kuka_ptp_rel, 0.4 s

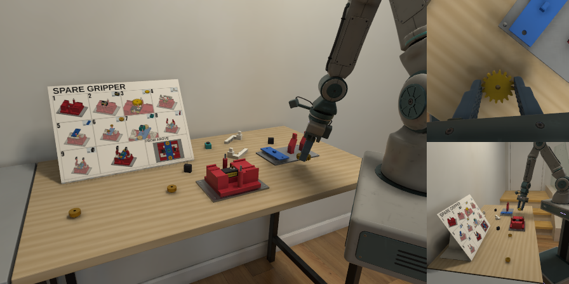R joints 57 29 14 142 -63 -3 10, 335 -217 62, 25 -1 -97, 12 -99 4, 42. Torso joints 553. Base. Camera 171 670 415, 46 -82 -34, -87 -49 1

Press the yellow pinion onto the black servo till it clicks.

PTP_REL {A1 -25.76, A2 -5.67, A3 -10.22, A4 -0.15, A5 16.11, A6 3.41, A7 10.86}
GRIP(32.9)
